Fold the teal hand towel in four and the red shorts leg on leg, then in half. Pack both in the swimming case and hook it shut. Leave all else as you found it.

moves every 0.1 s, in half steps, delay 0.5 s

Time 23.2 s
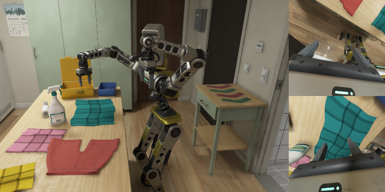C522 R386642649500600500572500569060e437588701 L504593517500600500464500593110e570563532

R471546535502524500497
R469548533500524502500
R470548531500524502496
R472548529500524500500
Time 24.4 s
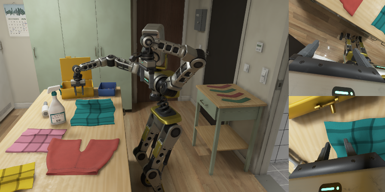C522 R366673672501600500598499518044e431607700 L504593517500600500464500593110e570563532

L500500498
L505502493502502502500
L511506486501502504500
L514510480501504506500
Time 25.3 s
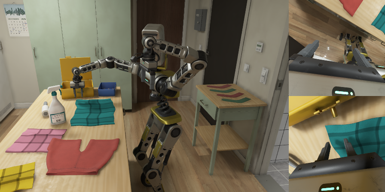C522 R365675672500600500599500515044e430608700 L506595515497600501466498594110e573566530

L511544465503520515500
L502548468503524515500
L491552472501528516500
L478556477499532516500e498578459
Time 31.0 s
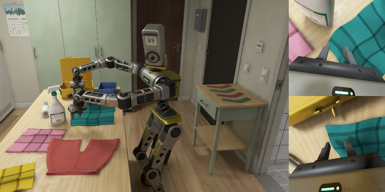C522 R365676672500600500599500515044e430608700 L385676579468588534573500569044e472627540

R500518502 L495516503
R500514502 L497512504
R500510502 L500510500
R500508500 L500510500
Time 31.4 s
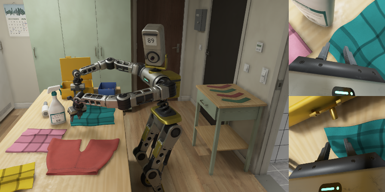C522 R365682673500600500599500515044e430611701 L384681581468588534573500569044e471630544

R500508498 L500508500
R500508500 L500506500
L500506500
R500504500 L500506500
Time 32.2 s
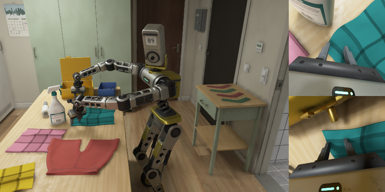C522 R365687674500600500599500515044e430613700 L383686581467588534573500569044e471632546

hold
hold
R500504500500500498496 L498504498500500500496
hold
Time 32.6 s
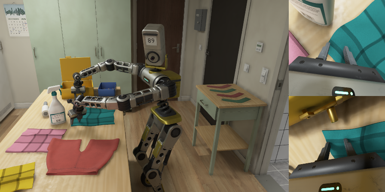C522 R365687674500600500599500515037e430613700 L383686581467588534573500569036e471632546

hold
hold
R500504500500500500493 L500506498500500498493
hold
R500504502
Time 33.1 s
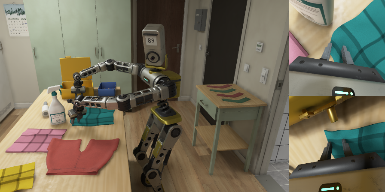C522 R365687674500600500599500515033e429613700 L383686581467588534573500569033e471632546

hold
R500504502500500500495 L500504500498500500495
hold
hold
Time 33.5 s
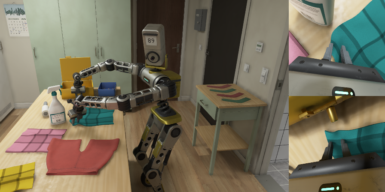C522 R365687674500600500599500515026e430613700 L383686581468588535573500569026e471632546

hold
R500504502500500500493 L498504498500500500494
hold
hold
hold
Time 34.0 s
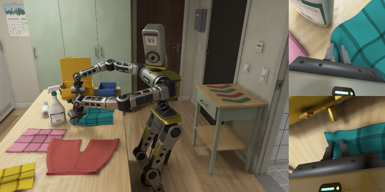C522 R365687674500600500599500515022e430613700 L383686581468588534573500569021e471632546

R498506502502500500495 L500506498498500500495
hold
L499504496
hold
R500504502500500500496 L499506496500500498497
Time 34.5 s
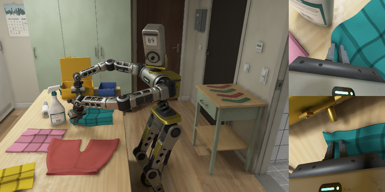C522 R365687674500600499599500515015e430613700 L383686581467588534573500569015e471632546

hold
R500506502500500500503
hold
R500504502500500498495
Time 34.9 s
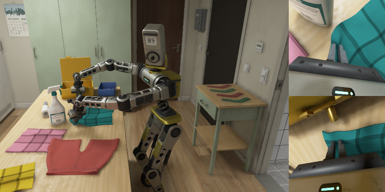C522 R365687674500600500599500515011e430613700 L383686581467588534573500569011e471632546

hold
hold
hold
hold
hold
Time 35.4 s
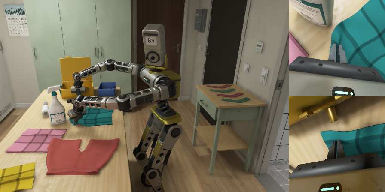C522 R365687674500600499599500515003e430613700 L383686581468588535573500568007e471632546

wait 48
R500498502
R500492502
R500488502
R500488500500500500526 L500504498
hold
R500496500500500498539
hold
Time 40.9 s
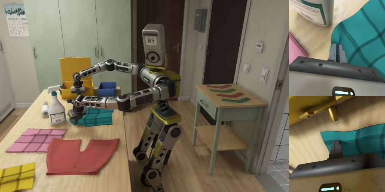C522 R365686674500600500599500515000e430613700 L383686581468588535573500568006e471632546

R502498500501500496526
R502498502
R500500502500500498500
R500504502
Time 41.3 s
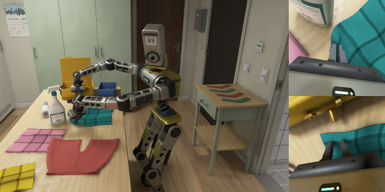C522 R365684674501600500599500515041e430612700 L383686581468588535573500568006e471632546

R500508500
R500510500
R500510500
R500510500
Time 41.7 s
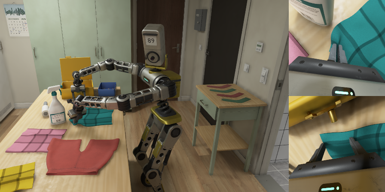C522 R366684674503600500599497515078e430612700 L383686581468588535573500568006e471632546

R500510500
R498510500
R498510500
R500510500
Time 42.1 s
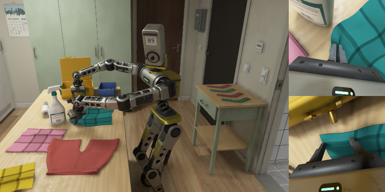C522 R366685674503600500599497515078e429613699 L383686581468588535573500568006e471632546

hold
hold
R500508500500500502500
R500508500499500504492
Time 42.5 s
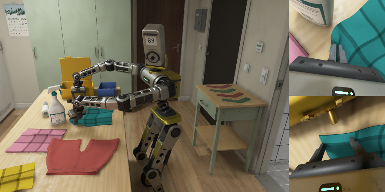C522 R366687674503600500599497515078e429614699 L383686581468588535573500568006e471632546

hold
hold
hold
hold
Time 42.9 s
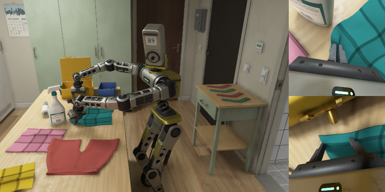C522 R366687674502600500599498515078e430614700 L383686581468588535573500569006e471632546

R500506500502500500493
hold
R500508500
hold
R500508500500500500494
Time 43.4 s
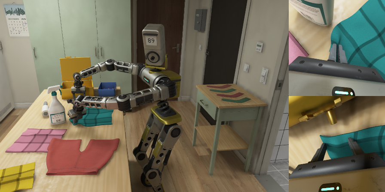C522 R366687674500600500599500515070e430614701 L383686581468588535573500568006e471632546

hold
hold
hold
R500506500500500500493
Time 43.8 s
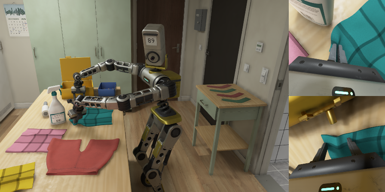C522 R366687674500600500599500515063e430613701 L383686581468588535573500568006e471632546

hold
hold
hold
R500508500500500500493
hold
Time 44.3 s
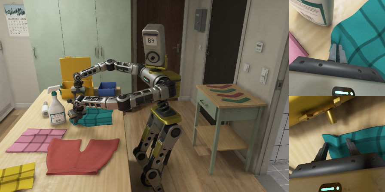C522 R366687674500600500599500515051e430613701 L383686581468588535573500568006e471632546

hold
hold
R500508502500500500493
hold
hold
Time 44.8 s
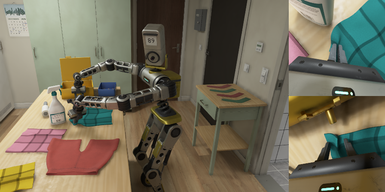C522 R366687674500600500599500515044e430613701 L383686581468588535573500568006e471632546

hold
R500508502500500500494
hold
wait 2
R500508502500500500492
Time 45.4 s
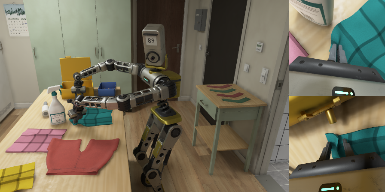C522 R366687674500600500599500515037e430613701 L383686581468588535573500568006e471632546

hold
hold
hold
R500508502502500500494
hold
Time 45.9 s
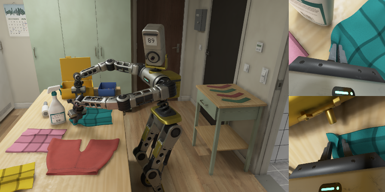C522 R366687674500600499599500515024e430613701 L383686581468588535573500568006e471632546

hold
hold
R500508502500500498492
hold
hold
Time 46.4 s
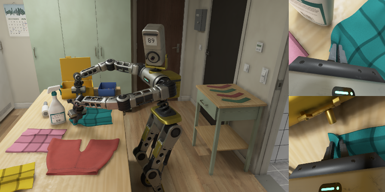C522 R366687674500600500599500515019e430613701 L383686581468588535573500568006e471632546

hold
R500508502500500500496
hold
hold
hold
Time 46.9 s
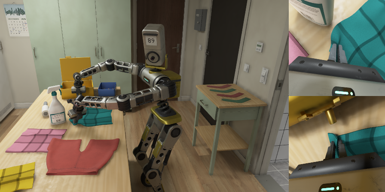C522 R366687674500600500599500515012e430613701 L383686581468588535573500568006e471632546

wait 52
R502494500 L504490499498506500500
R506482501502500502500 L510474500498512502500
R510474502 L514464501498514502500
R512470502499500504500 L516462501498514502500e508476479
R510472500499500506500 L516466501497514504500
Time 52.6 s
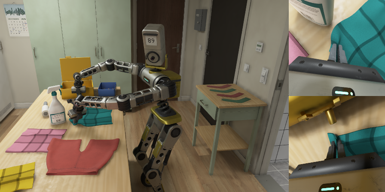C522 R366687674500600500599500515007e430613701 L383686581468588535573500568006e471632546

R510476500499500506500 L518472501497514504500
R514478503499500506500 L520472502497516504500
R516480503499500506500 L522474502495516505500
R516482503499500506500 L524476503495516505500
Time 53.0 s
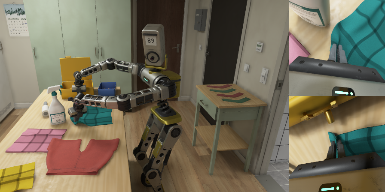C522 R367683674499600500599501515007e432610705 L385680581470588536578502562006e472629542

R516482501499500506500 L524478501495516505500
R518484501498500508500 L526480501495516507500
R520484502498500510500 L528480503492516509500
R522486502498500512500 L530480504492518509500
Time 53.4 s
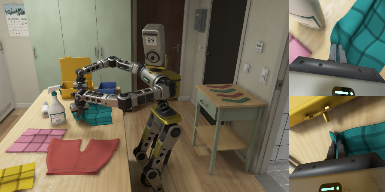C522 R370677675494600499599506515007e435607711 L389673582471588537585506553006e474626537

R522488504499500514500 L532482502492518511500
R524488505499500514500 L534484503491516513500
R526488503497500514500 L536486503489518512500
R527490505497500514500 L538488503489518512500
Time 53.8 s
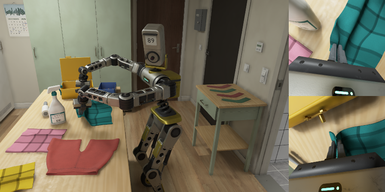C522 R374674675488599498598512515007e440606717 L395669582471588537590512541006e477624531

R526494505499500514500 L536490503489516512500e521488474
R516496503500500510500 L522494500493510507500e513488484
L508498500498504502500
R500502502
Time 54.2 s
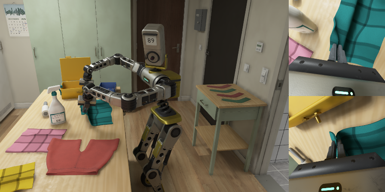C522 R379671676478597497596523515007e446606725 L402665583468588535593523528006e481623525

L498502498
hold
hold
R500502500500502500500 L502500498
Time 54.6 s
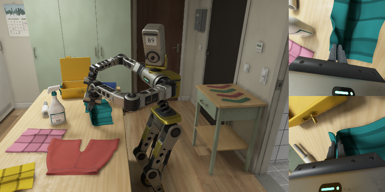C522 R384669676469595495594531515007e451608730 L409663584465588533593531517006e484621521

R510504502498502508500 L516504499496500509500
R522504504499500518500 L530508502492500519500
R527504505498500522500 L538510503492500521500
R526506505498500520500 L538512503492500519500
R522508504498500520500 L536512503492502519500
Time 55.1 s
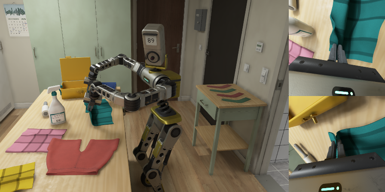C522 R384669676469595495594531515007e451608730 L409663584465588533593531517006e484621521

R522508504497500518500 L534514503494502519500
R522510504497500518500 L530514502495500517500
R519510506499500516500 L528514501497498516500
R517510505499502514500 L526516501497500516500
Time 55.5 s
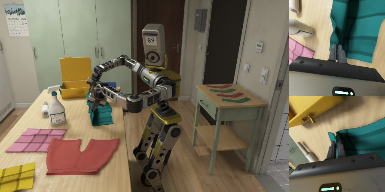C522 R388670677457590494589543513007e458613736 L415664585454584529589544515006e490622515

R515510505499502514500 L524516501497500516500
R513510505499500514500 L524516501497498514500
R513510505499500514500 L522518500497498514500
R513512505499502514500 L522518500497500514500
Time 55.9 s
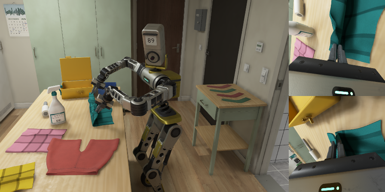C522 R393672677445583491582555513007e466618741 L422667586442577526582557512006e495625511

R513512505498502512500 L520518500498500512500e513516496
R511512504498500510500e518504510 L518520500498498512495
R511514504500500510500e513500505 L516520501498498510500
R510514502500500510500e509498504 L515520499498498510500
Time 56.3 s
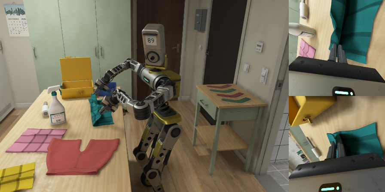C522 R397674678437577490576564512007e471622743 L428670587434570525574566511006e499630509

R507512503498500508500 L513520498498500510500
R504506503499500504500 L510512502
R502502502 L504504501
hold
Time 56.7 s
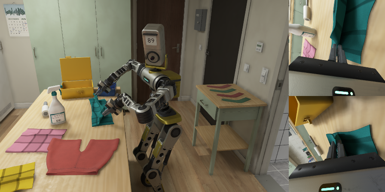C522 R400676678430571489570571510007e475623745 L433674587427564524567573510003e502635508

hold
R500500502500500500506 L500500498500500500510
R502500502500500500518 L502500498500500500521
hold
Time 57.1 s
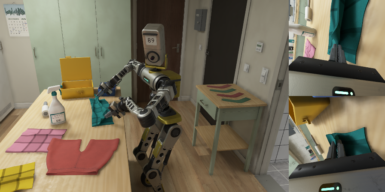C522 R401678679427567489566574510007e476623745 L435677587424560524564577509003e504638508

R504498499500500500513 L504500501500500500512
hold
R502500500500500500513 L504500501500500500512
R502500500
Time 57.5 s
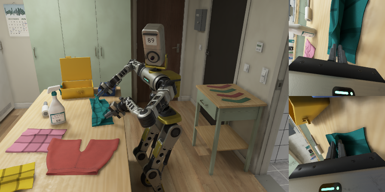C522 R401678679427567489566574510025e477623745 L435678587424561524564576509024e505638508

R504500501 L502500500
L502500500
hold
hold
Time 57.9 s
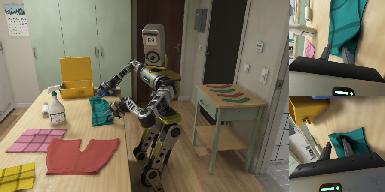C522 R402678679427567489566574510051e477623746 L436677587424561524564576509048e505638508

hold
hold
hold
hold
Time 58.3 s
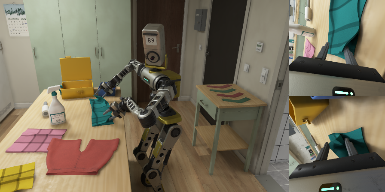C522 R403678679427567489566574510051e478623746 L436677587424561524564576509048e505638508

R516498503502502488500 L514498503499498496500
R534498505505502474500 L526498503500498490500
R538498505504500468500 L530496502502498488500
R536498505504498470500 L529494499503498486500
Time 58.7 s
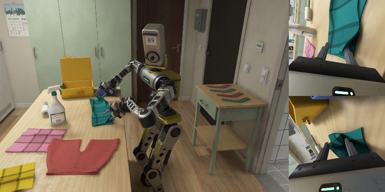C522 R403678679427567489566574510051e478623746 L436678587424561524564576509048e505638508

R534496505506500471500 L527494499503496486500
R532494502505500473500 L527494499503496486500
R528492501503500474500 L525492499501496486500
R526492501503500474500 L523492496501496484500
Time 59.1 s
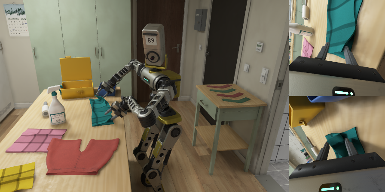C522 R408678680438578491577563511051e479623746 L441677588427565523568573510048e505637507

R522492502505500476500 L522490494503494484500
R518492501504500478500 L522486492503492484500
R517490497504498480500 L523484488503490484500
R516486493504494480500 L521480484503488484500
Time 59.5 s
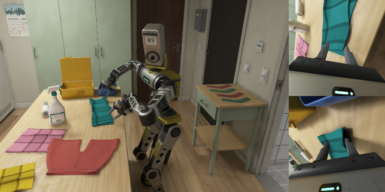C522 R415676681456589493588545513051e477622746 L447675587434572522575565514048e505634507

R517484487504490480500 L523478478503486482500
R516480481503486482500 L521474476503484482500
R517476475505480485500 L522470472505480483500
R516474471505476485500 L521468467506478481500
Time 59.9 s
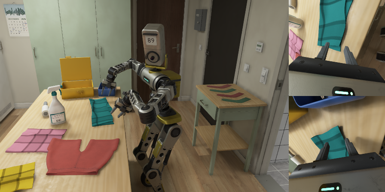C522 R420674681472596496595529515051e473621744 L452672586442579520581555520048e505630506

R515472464505474485500 L521466465504478480500
R512468462505472485500 L519464465504478480500
R510466459507470487500 L517460463506476481500
R510468459504470489500 L515462462506476481500
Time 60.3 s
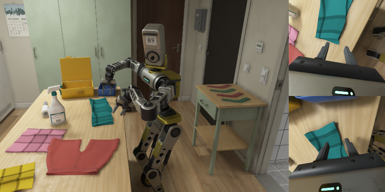C522 R424670677485599497595515527051e467618741 L457667580450585516584543532048e508625503

R507482475502482492500 L511476476504484489500e517478495
R502494492 L503492493501494496500
R500500500500500500500
hold
